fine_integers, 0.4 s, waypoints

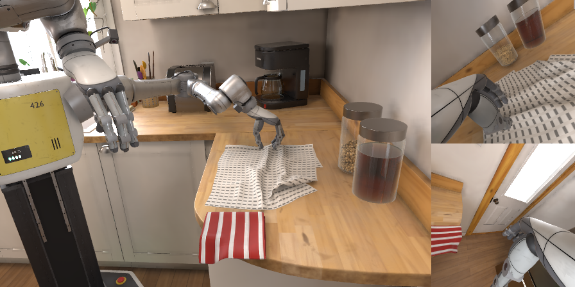R 594 98 307, 0 0 -100, 100 0 0, 104, tips 9 -10 133, 25 112 135, 7 113 135, -11 113 131. L 440 667 58, 0 -1 -100, -63 -78 0, 30, tips 15 -28 134, 25 -74 135, 6 -73 135, -11 -74 131. Camera 1133 -74 492, -74 55 -38, 62 78 -7
59358,9844,30749,-22185,-22224,50,10370,876,-994,13308,2491,11222,13493,654,11267,13535,-1140,11306,13135,43956,66666,5774,29583,-10436,96,2963,1476,-2762,13444,2481,-7358,13542,626,-7332,13498,-1137,-7415,13121

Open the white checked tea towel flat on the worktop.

59342,9844,30738,-22194,-22229,25,10370,877,-993,13309,2491,11221,13493,655,11266,13535,-1140,11305,13136,40236,71120,3747,29834,-9882,-66,3003,1462,-2776,13443,2482,-7342,13603,628,-7325,13501,-1136,-7501,13122
